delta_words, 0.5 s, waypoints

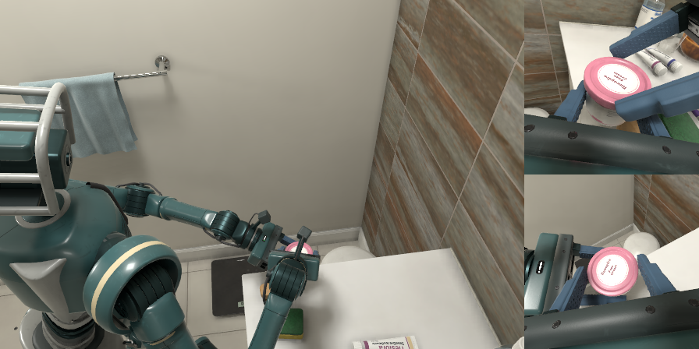R 36 877 584, 15 65 74, 98 0 -20, 70. L 39 921 589, 88 36 -32, -34 0 -94, 62. Camera 1002, -4 71 70, 100 6 0

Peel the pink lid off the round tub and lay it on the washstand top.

R right 1 up 12 tipaway 2 cw 4 tipleft 8 close 11 L right 0 tipaway 0 close 11
